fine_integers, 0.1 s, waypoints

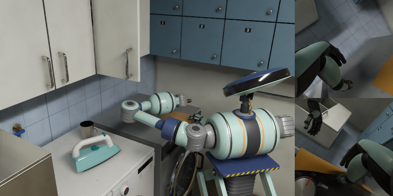R 597 28 853, 68 73 -8, 5 6 100, 24, tips 15 26 125, 21 64 126, 4 65 125, -12 66 122. L 545 245 1001, 45 21 -87, -79 -36 -50, 49, tips 15 -15 124, 21 -79 125, 4 -80 125, -12 -80 121. Camera -924 664 1716, 90 -20 -39, -22 -98 0
59651,2827,85265,7334,18576,17208,2363,1542,2595,12477,2072,6378,12565,435,6539,12543,-1204,6622,12163,54516,24487,100052,-22481,14527,-3783,4931,1500,-1488,12410,2140,-7878,12506,437,-7958,12536,-1246,-7954,12145

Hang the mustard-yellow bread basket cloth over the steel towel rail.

59655,2797,86001,7272,18545,17168,0,1496,3864,12482,2073,5009,12587,437,5420,12553,-1204,5500,12169,54565,24385,100062,-22546,14541,-3740,4923,1508,-1523,12410,2137,-7896,12508,441,-7976,12530,-1243,-7934,12148
